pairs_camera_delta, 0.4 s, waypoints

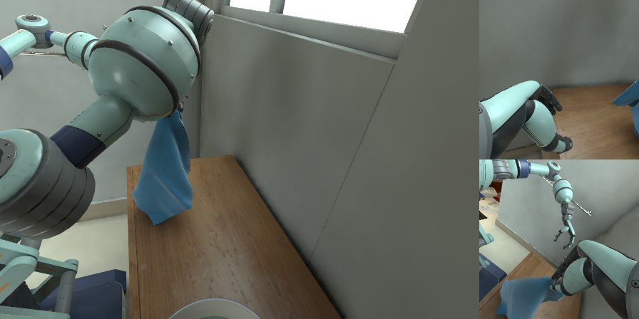R -163 -117 557, -11 84 54, -45 -53 73, 0, tips 19 38 126, 21 55 127, 3 50 127, -12 42 119. L -307 -147 864, 13 99 -8, -92 9 -37, 52, tips 15 -13 125, 21 -80 126, 4 -80 125, -12 -81 122. Camera 548, 11 -84 -53

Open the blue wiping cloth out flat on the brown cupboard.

R: position x=+0 y=+0 z=+0 thumb thumb_x=+2 thumb_y=+43 thumb_z=-24 index index_x=-3 index_y=-27 index_z=-14 middle middle_x=+3 middle_y=-15 middle_z=-9 ring ring_x=+0 ring_y=+0 ring_z=+0 | L: position x=+8 y=+6 z=-5 rotation rx=-1.3 ry=+1.3 rz=+0.6 grip=-4 thumb thumb_x=+0 thumb_y=-4 thumb_z=+0 index index_x=+0 index_y=+3 index_z=+0 middle middle_x=+0 middle_y=+3 middle_z=+0 ring ring_x=+0 ring_y=+3 ring_z=+0
